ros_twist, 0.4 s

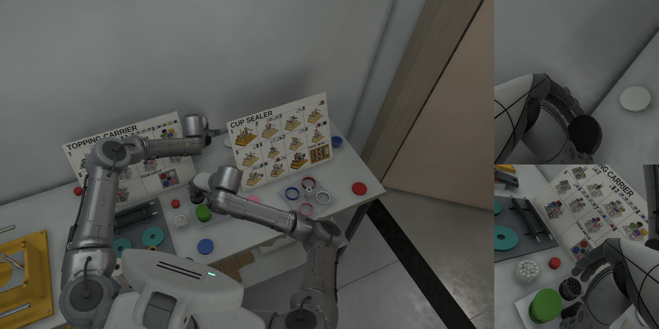R 547 114 141, 1 2 -100, 47 88 2, 66, tips 12 10 134, 26 92 136, 7 92 135, -11 43 71. L 858 192 93, 2 0 -100, -98 -20 -2, 54, tips 12 -11 133, 25 -81 135, 7 -81 135, -11 -44 67. Base. Camera -43 -146 1203, 58 10 -81, 16 -99 -1

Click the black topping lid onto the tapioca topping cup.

right_twist: {linear: {x: 0.074, y: -0.185, z: 0.090}, angular: {x: 0.01, y: 0.01, z: -0.58}}
right_gripper: {position: 0.047}
right_thumb: {thumb_x: 0.005, thumb_y: 0.024, thumb_z: 0.001}
right_index: {index_x: 0.000, index_y: -0.024, index_z: 0.000}
right_middle: {middle_x: 0.000, middle_y: -0.016, middle_z: 0.000}
right_ring: {ring_x: 0.000, ring_y: 0.000, ring_z: 0.000}
left_twist: {linear: {x: -0.156, y: -0.013, z: 0.146}, angular: {x: 0.00, y: 0.00, z: 0.13}}
left_gripper: {position: 0.039}
left_thumb: {thumb_x: 0.000, thumb_y: 0.000, thumb_z: 0.000}
left_index: {index_x: 0.000, index_y: 0.000, index_z: 0.000}
left_middle: {middle_x: 0.000, middle_y: 0.000, middle_z: 0.000}
left_ring: {ring_x: 0.000, ring_y: 0.000, ring_z: 0.000}
cmd_vel: {linear: {x: 0.000, y: 0.000}, angular: {z: 0.000}}
